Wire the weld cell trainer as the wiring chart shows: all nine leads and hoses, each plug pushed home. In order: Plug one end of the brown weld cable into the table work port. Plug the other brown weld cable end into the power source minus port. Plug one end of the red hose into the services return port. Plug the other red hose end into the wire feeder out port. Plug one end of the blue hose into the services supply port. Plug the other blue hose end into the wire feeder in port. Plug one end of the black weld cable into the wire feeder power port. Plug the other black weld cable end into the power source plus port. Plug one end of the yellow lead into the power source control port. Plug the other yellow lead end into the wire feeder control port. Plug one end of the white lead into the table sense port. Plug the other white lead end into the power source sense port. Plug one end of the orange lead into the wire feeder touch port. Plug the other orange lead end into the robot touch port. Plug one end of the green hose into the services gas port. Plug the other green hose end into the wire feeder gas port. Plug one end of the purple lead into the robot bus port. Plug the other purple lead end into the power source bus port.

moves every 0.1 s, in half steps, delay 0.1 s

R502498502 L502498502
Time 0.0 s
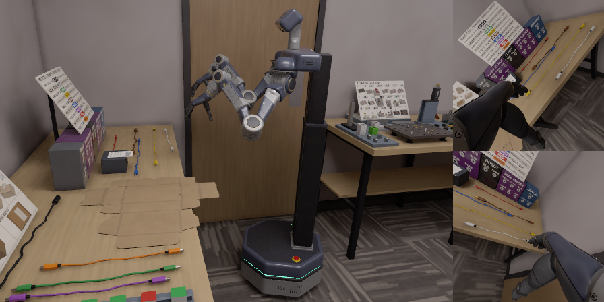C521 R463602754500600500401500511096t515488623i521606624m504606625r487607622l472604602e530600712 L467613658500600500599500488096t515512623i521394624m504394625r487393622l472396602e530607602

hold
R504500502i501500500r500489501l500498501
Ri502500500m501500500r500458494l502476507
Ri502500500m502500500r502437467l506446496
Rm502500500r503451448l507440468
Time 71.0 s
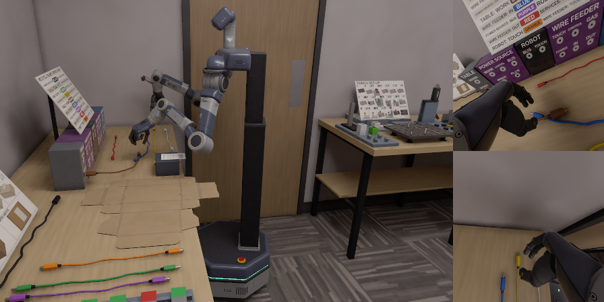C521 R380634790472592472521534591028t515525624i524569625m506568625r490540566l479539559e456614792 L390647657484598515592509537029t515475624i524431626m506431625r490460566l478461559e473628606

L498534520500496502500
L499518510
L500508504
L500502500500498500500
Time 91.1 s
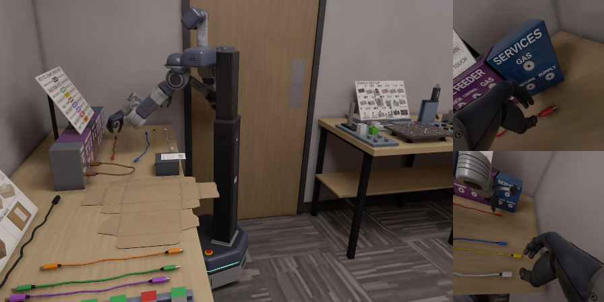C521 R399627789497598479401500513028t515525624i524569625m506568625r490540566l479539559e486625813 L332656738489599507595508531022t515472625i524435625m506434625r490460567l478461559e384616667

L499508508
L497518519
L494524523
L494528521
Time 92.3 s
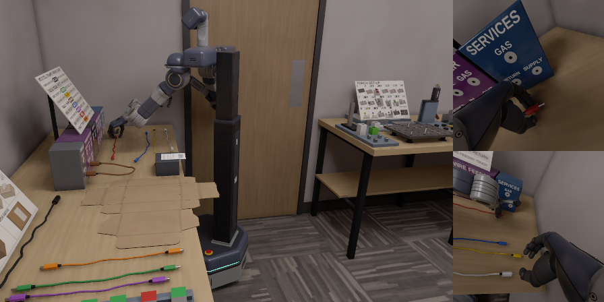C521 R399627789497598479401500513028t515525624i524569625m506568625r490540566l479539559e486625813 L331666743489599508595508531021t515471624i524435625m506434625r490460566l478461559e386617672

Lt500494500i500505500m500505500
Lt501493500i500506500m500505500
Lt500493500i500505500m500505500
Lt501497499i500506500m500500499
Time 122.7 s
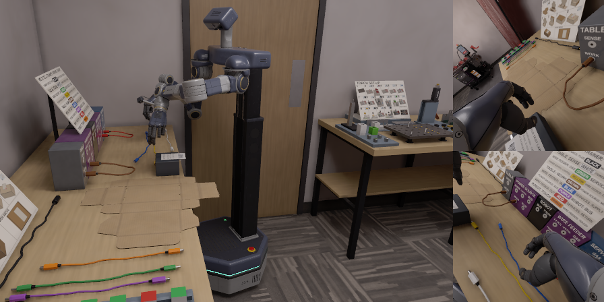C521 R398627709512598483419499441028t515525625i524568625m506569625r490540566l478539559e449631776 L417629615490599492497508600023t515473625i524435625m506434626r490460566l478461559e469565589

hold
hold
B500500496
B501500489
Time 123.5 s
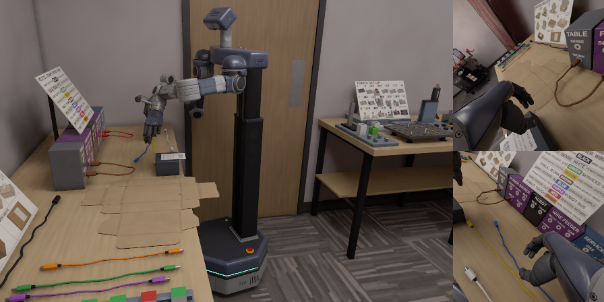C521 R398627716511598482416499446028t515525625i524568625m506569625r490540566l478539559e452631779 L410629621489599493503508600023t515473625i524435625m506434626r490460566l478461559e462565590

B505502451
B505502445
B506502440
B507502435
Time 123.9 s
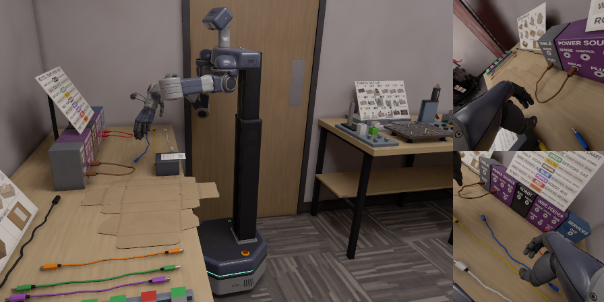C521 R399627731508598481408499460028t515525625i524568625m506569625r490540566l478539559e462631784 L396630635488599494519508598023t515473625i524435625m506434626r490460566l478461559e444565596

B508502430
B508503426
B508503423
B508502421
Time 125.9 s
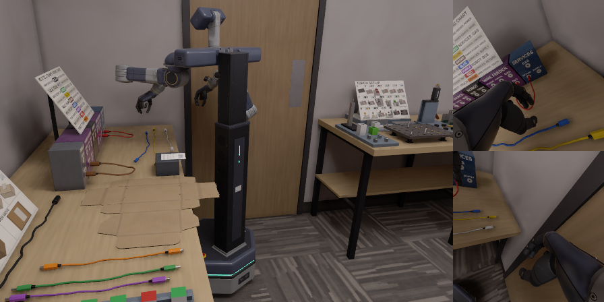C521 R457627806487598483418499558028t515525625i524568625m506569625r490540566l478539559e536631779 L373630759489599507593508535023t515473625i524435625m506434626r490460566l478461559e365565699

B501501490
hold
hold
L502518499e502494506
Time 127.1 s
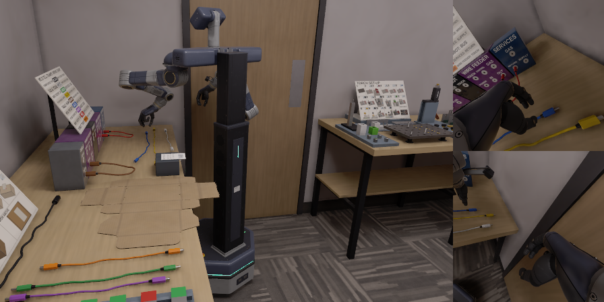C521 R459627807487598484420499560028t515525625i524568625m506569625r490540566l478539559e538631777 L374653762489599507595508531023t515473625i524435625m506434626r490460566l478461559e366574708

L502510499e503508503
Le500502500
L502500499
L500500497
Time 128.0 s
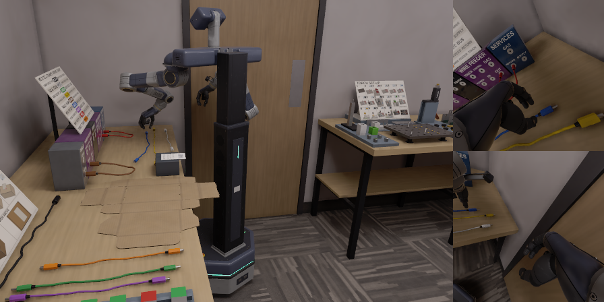C521 R459627807487598484420499560028t515525625i524568625m506569625r490540566l478539559e538631777 L374656763489599507595508531023t515473625i524435625m506434626r490460566l478461559e367578708

L492524522501494502500
L492530519
L496532511500498500500e511514517
L500530503
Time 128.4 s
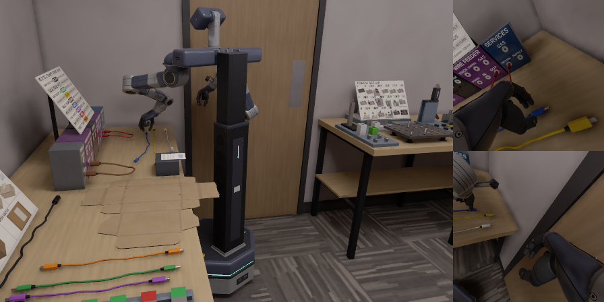C521 R459627807487598484420499560028t515525625i524568625m506569625r490540566l478539559e538631777 L372662767489599507594508534023t515473625i524435625m506434626r490460566l478461559e369581712

L500524500
L500518500t500495500i500504500m500505500
Lt500494500i500505500
L502506496t501494500i500505500m500506500
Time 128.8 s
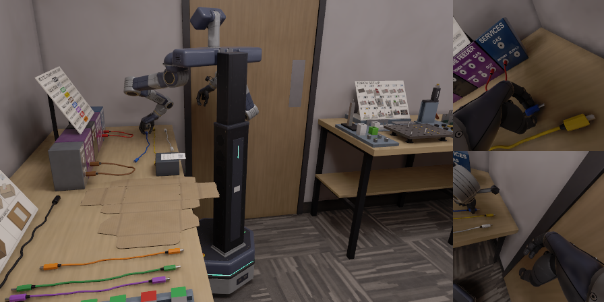C521 R459627807487598484420499560028t515525625i524568625m506569625r490540566l478539559e538631777 L372666768489599507594508534019t514471625i524437626m506437626r490460566l478461559e370584713

L499506496t500493500i500505500m500506500
Lt500493500i500505500m500506500
Lt500497499i500506500m500501499
Lt500494498i500501499m500503498
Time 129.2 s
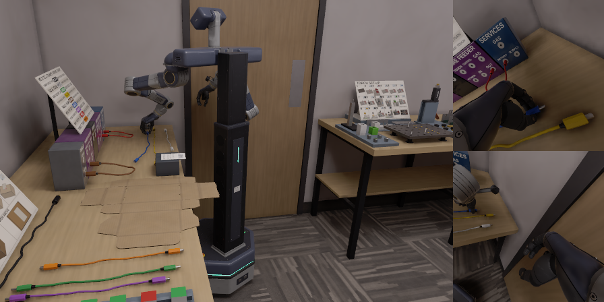C521 R459627807487598484420499560028t515525625i524568625m506569625r490540566l478539559e538631777 L373666768489599508594508534012t515469626i524442626m506441627r490460566l478461559e370584713

Lt501486496i499504498m500506497r500500499l501500499
Lt502478493i498506497m500509496r500500497l501500497
Lt503474491i498509497m499511496
Lr500500497l501500497
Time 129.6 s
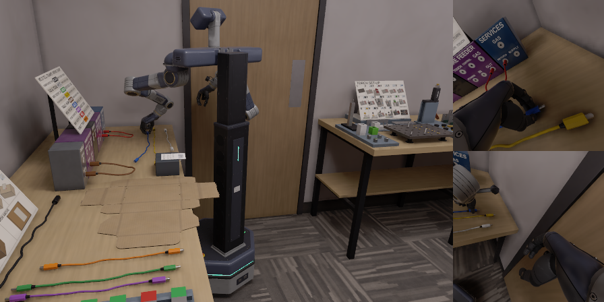C521 R459627807487598484420499560028t515525625i524568625m506569625r490540566l478539559e538631777 L373666768489599508594508534010t515467625i523443625m507442625r490460564l479461557e370584713

Li499510496m499511495r500500497l501499497
hold
L499504496r500500497l500500498
L499502496l500500498
L499492498r500499497
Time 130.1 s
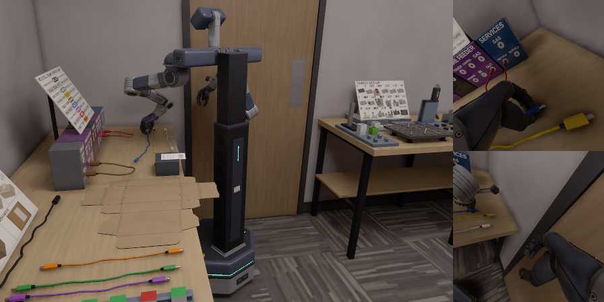C521 R459627807487598484420499560028t515525625i524568625m506569625r490540566l478539559e538631777 L373666768489599508594508534009t515467625i524443625m506443626r490460560l479460554e370584713

L496480501500498500500
L491468502502492499500t502476491l500499499
L486462499502482496500e493484495
L473462496504468489500r499499499l500499499e492486491
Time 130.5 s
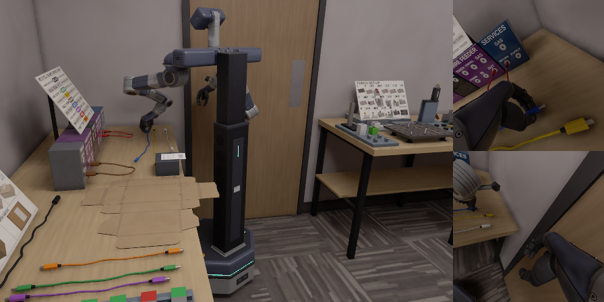C521 R459627807487598484420499560028t515525625i524568625m506569625r490540566l478539559e538631777 L371663768489599507593507537009t515467625i524443625m506443626r490459557l479460552e370583713

L462468492509454485500e490494482
L455476485512440483500e491504476
L448482480515430480500r500499499l500499499e491510474
L447484479519426482500e492512471
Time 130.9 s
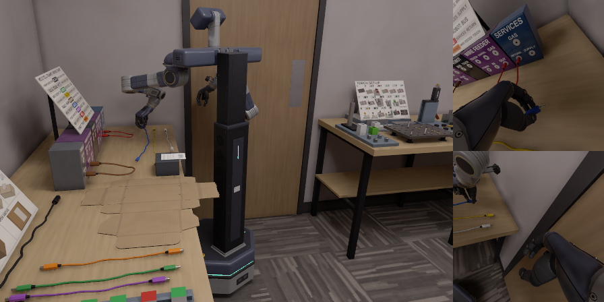C521 R459627807487598484420499560028t515525625i524568625m506569625r490540566l478539559e538631777 L364656767496599511575496566009t515467625i524443625m506442626r490458557l478459551e368581709

L448486478521426485500e492512468
L450488476524428488500e492514465
L452492479524430491500e494512464
L465498485519444495500
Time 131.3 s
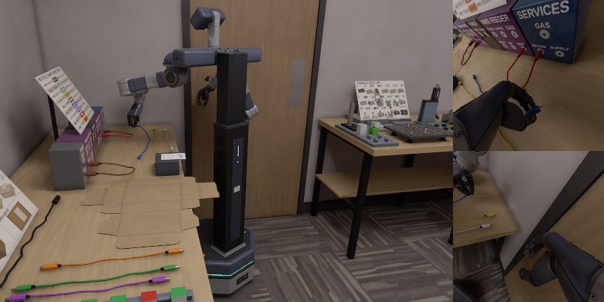C521 R459627807487598484420499560028t515525625i524568625m506569625r490540566l478539559e538631777 L352653763498597525527476593009t515467625i524443625m506442626r490457556l478458551e366584701

L477504491514458499500e503526482
L483506495513466500500e520566486
L485506494513468500500e541600493
L488512492511468501500e552602504
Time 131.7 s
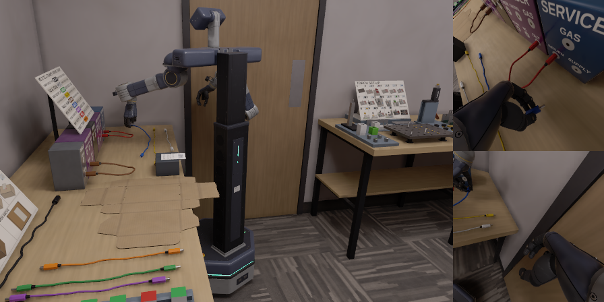C521 R459627807487598484420499560028t515525625i524568625m506569625r490540566l478539559e538631777 L345653762490593535492464593009t515467625i524443625m506442626r490457556l478458551e367592696

L490514490508474504500e547574511
L495508494505484503500e530542512
L499502498503492503500e515518509
hold
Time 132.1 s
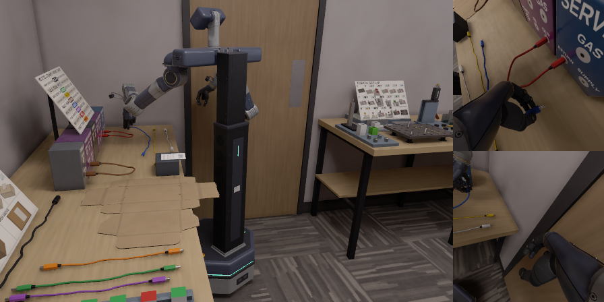C521 R459627807487598484420499560028t515525625i524568625m506569625r490540566l478539559e538631777 L343656760482590539475458587009t515467625i524443625m506442626r490457556l478458551e376608697

hold
L502500499500500500500
hold
L502498499
hold
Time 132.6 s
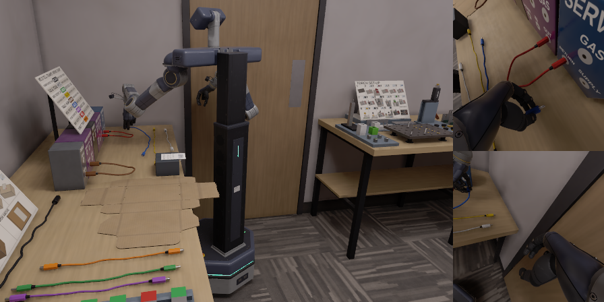C521 R459627807487598484420499560028t515525625i524568625m506569625r490540566l478539559e538631777 L342656761481590538474458587009t515467625i524443625m506442626r490457556l478458551e377609697

hold
hold
hold
hold
L503498500
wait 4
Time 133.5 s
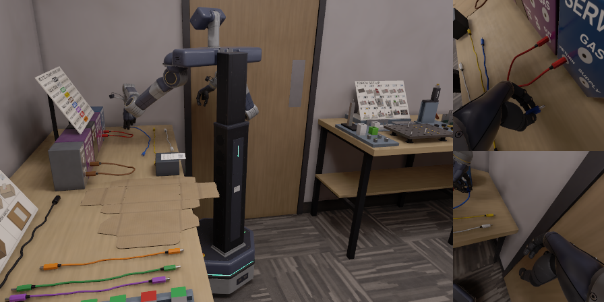C521 R459627807487598484420499560028t515525625i524568625m506569625r490540566l478539559e538631777 L343656761481590538474458587009t515467625i524443625m506442626r490457556l478458551e377609697

L497500497
L481500492
L463500486
L445500480501502502500
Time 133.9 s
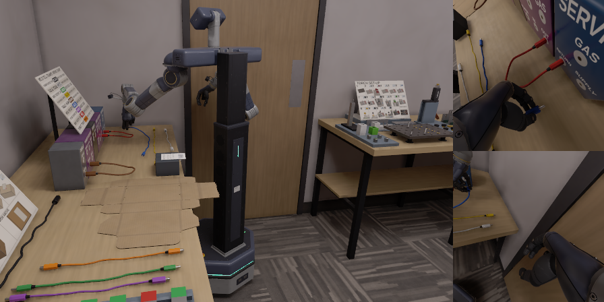C521 R459627807487598484420499560028t515525625i524568625m506569625r490540566l478539559e538631777 L340656760481590538474458587009t515467625i524443625m506442626r490457556l478458551e376608697

L435500478500502503500
L443500477500502503500
L456498484i497511496r500499500
L477498491
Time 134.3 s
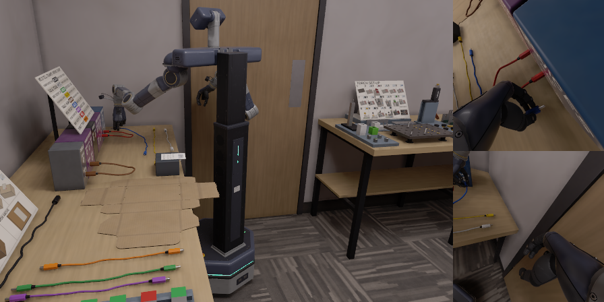C521 R459627807487598484420499560028t515525625i524568625m506569625r490540566l478539559e538631777 L327657756481590539476457587009t515467625i524443625m506442626r490457556l478458551e374604697

hold
hold
hold
hold
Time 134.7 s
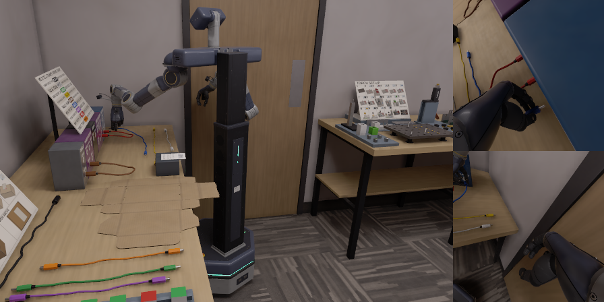C521 R459627807487598484420499560028t515525625i524568625m506569625r490540566l478539559e538631777 L325657755480590539476457587009t514467625i523443625m506442626r490457556l478458551e373603698

hold
hold
L492498496
L483498495500498500500
L481496495
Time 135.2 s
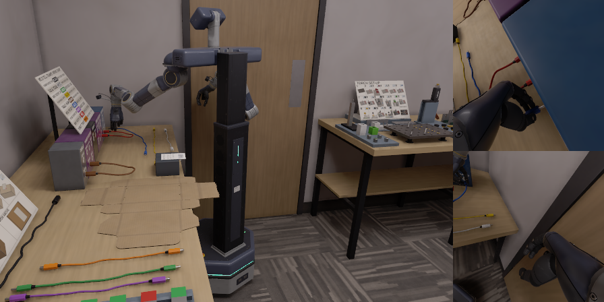C521 R459627807487598484420499560028t515525625i524568625m506569625r490540566l478539559e538631777 L323657755480590539476457587009t514467625i523443625m506442626r490457556l478458551e373603698

L482496494498498501500
L486498496
L490498498
L492498496
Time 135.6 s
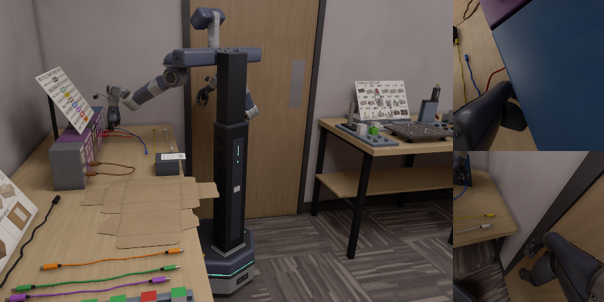C521 R459627807487598484420499560028t515525625i524568625m506569625r490540566l478539559e538631777 L319657754479590538475458587009t514467625i523443625m506442626r490457556l478458551e372601700

L495498497
L497498497
hold
hold
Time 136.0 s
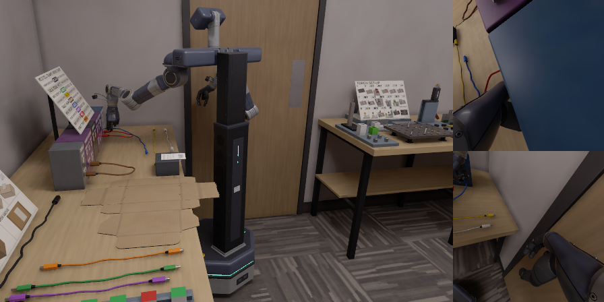C521 R459627807487598484420499560028t515525625i524568625m506569625r490540566l478539559e538631777 L318656754479590538475458587009t514467625i523443625m506442626r490457556l478458551e372600700

L496498498t504473490i498513495m500513494
L490498498t505466485i497516493m499516491
L487496497m499517491
L487496497501500502500t506466485i496517493
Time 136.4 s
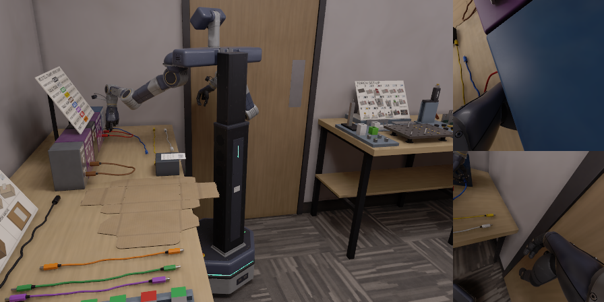C521 R459627807487598484420499560028t515525625i524568625m506569625r490540566l478539559e538631777 L317656754480590538475458587009t514466625i524443625m505442626r490457556l478458551e372599701

L487500497i497517492
L486502499
L483500498
L481496495
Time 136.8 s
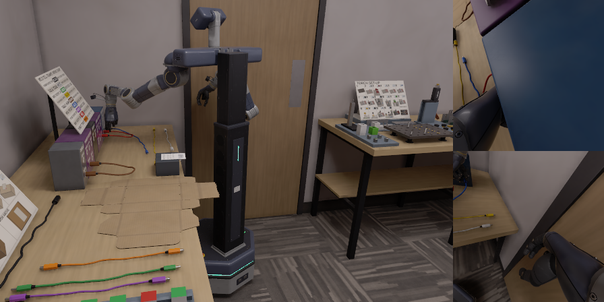C521 R459627807487598484420499560028t515525625i524568625m506569625r490540566l478539559e538631777 L316657753480590538475458587008t514466625i525444625m508442626r490457556l478458551e371598702

L479496494
L479496494
hold
L484498500t508465484
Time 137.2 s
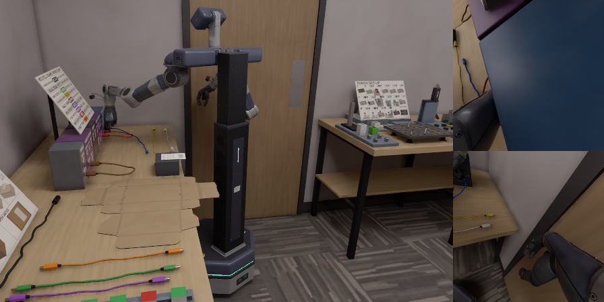C521 R459627807487598484420499560028t515525625i524568625m506569625r490540566l478539559e538631777 L315656753480590538475458587008t513466625i525444625m508442626r490457556l478458551e371597703

hold
L484500503t506465484i496514494
L490500500
L499500498
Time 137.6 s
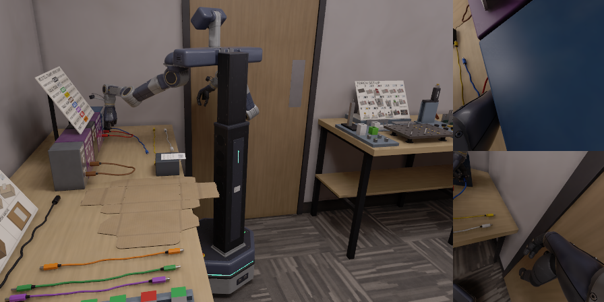C521 R459627807487598484420499560028t515525625i524568625m506569625r490540566l478539559e538631777 L315656753480591537475458587008t513466625i524443625m508442626r490457556l478458551e371596704

L500500497
hold
hold
L502500499
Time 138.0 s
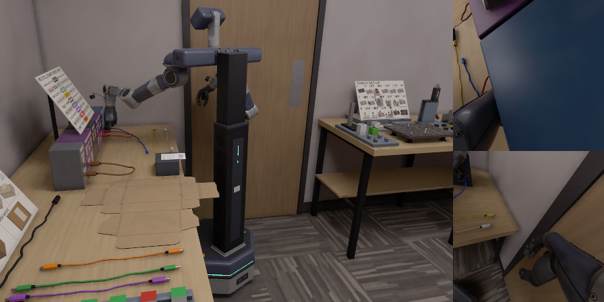C521 R459627807487598484420499560028t515525625i524568625m506569625r490540566l478539559e538631777 L315656753479590538475458587008t513466625i524443625m508442626r490457556l478458551e371598702

L504500499t504473490i498512496m498513494
L504500499t501491497i499504498m499504498
Lt499501500i500499500m500499500
Lt499502500i500498500m500498500
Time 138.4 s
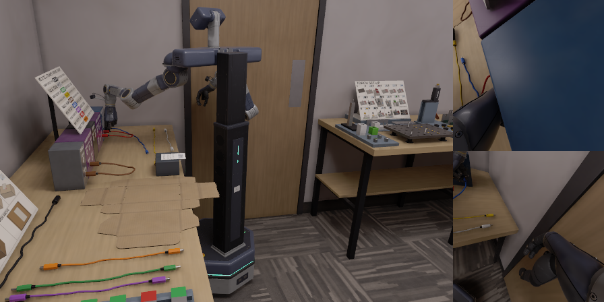C521 R459627807487598484420499560028t515525625i524568625m506569625r490540566l478539559e538631777 L315656753479590538475457587010t513467625i524443625m508441626r490457556l478458551e371598701

Lt500502500i500497500m500497500
Lt500503500i500496500m500496500
L503498500t501506499i500493500m500494499r500502503l500502504
Lt501503499i500495500m499496499r500501503l500501503
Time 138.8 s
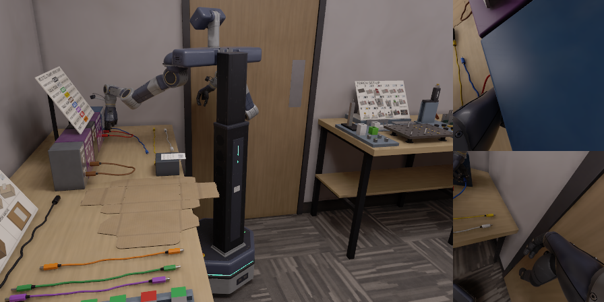C521 R459627807487598484420499560028t515525625i524568625m506569625r490540566l478539559e538631777 L315656753479590538475457587018t513471625i524438625m508437626r490457556l478458551e371598701

Lr500502506l501502505
Lt501499500r500501504l501501503
hold
Lm499499500r500500502l500500502
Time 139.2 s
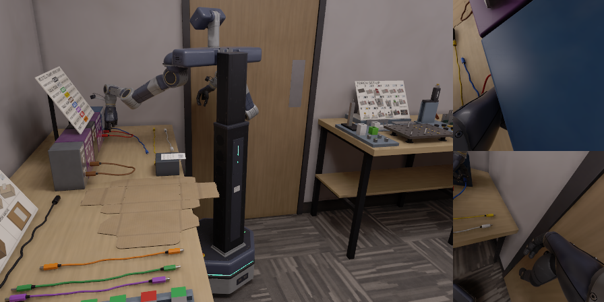C521 R459627807487598484420499560028t515525625i524568625m506569625r490540566l478539559e538631777 L315656753479590538475457587023t514472624i524434625m507434625r490459562l479461556e371598701

L503496497r500500502
L506486492m499500501r500500502l500500502
L511472488500502500500r500500502e493498482
L526458491498508501500m500501500l501500502e493500475
L547446501495514504500e497504477
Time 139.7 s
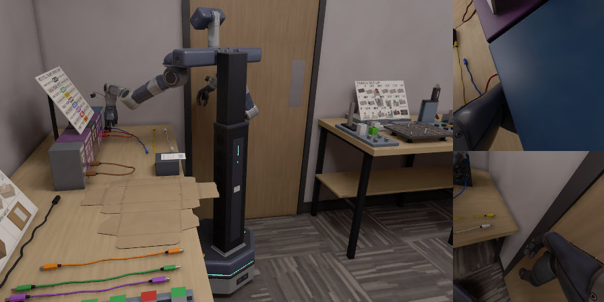C521 R459627807487598484420499560028t515525625i524568625m506569625r490540566l478539559e538631777 L317653752479590538476458587023t515472624i524434625m506434626r490459565l478461558e371599699

L568438514491526508500r500501501
L581436527488534510500
L574446527489530509500
L555462520492522506500e495490507
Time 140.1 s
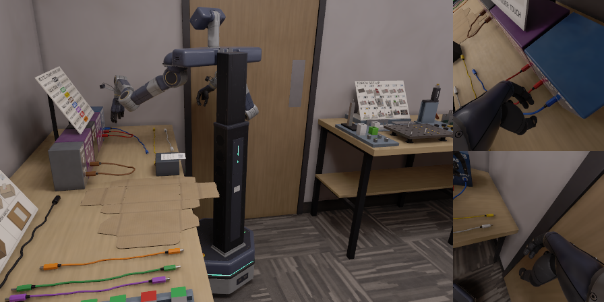C521 R459627807487598484420499560028t515525625i524568625m506569625r490540566l478539559e538631777 L330640755481591536494462592023t515472624i524434625m506435625r490460566l479461560e371600695

L533478512497514503500e493486501
L517488505498508501500e494488499
Le496492501
hold
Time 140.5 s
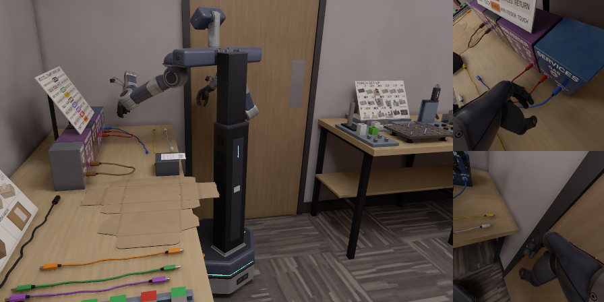C521 R459627807487598484420499560028t515525625i524568625m506569625r490540566l478539559e538631777 L338635758482592535507466594023t515472624i524434625m506435625r490460566l479461560e370598696

L502498499
hold
hold
R485502504503502503500t500501500i500499500m500499500 L507496487498518501500m500499500
R468506508507504505500t500502500 L514494473494540502500i500499500
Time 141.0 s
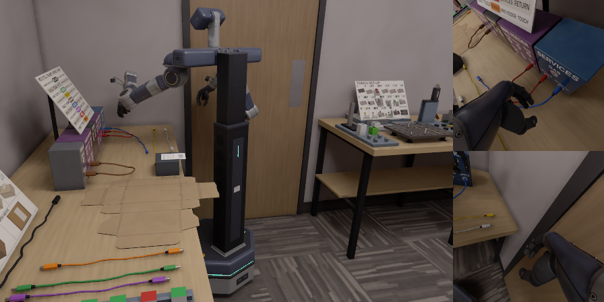C521 R459627807487598484420499560028t515525625i524568625m506569625r490540566l478539559e538631778 L338635758482592535507466594023t515472624i524434625m506435625r490460566l479461560e369598695

R462506510507504505500t500507498i500497499m500497499r500500499 L520492458491558502500e492498439
R462506510508504506500t500502500i500498500m500498500r500501500 L524490450490570503500t500501500m500499500e486480419
R462506510508504506500t500505499i500497500m500498500 L527488447489578509500e477448402
R465506508506504508500t501511497i499495499m500495498r500500497l501501498 L529488443489582509500i500499500e483436393
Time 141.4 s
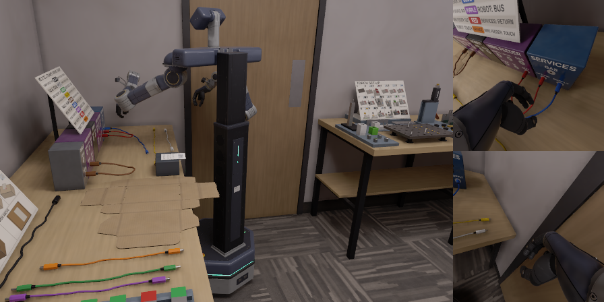C521 R451629810483598489422494562021t515530624i523566625m506566625r490540566l478539559e535632778 L343633750495594534545471585024t515472624i524434625m506434625r490460566l479461560e368597682

R479502506t500498500i501500500m501500500r500499500l501500500 L532490441489584509500e500448389
Ri500502501m500501501 L533490442492586509500t501501500m500499500e518466390
Rr500500502 L533488442493586511500e533472383
Ri500501500l500500501 L533488442496584514500t500501500i500499500e551476379
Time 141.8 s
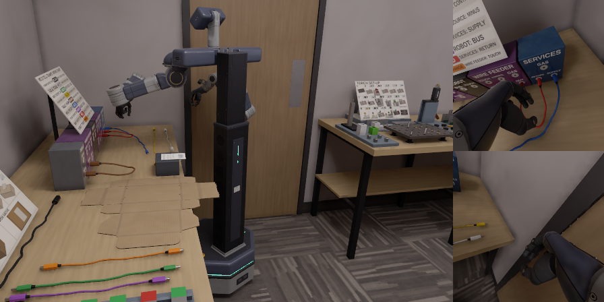C521 R445629811480598492423490563019t515531623i524565625m507565625r490540565l479539559e533632779 L349631738507596527589482542025t515473624i524433625m506433625r490460566l479461560e367585658

L533488442499584514500t500501500e571478375
L533488442500584513500m500499500e588474377
L533488445502582512500e597468390
R503500500 L531490449505576509500e597464410
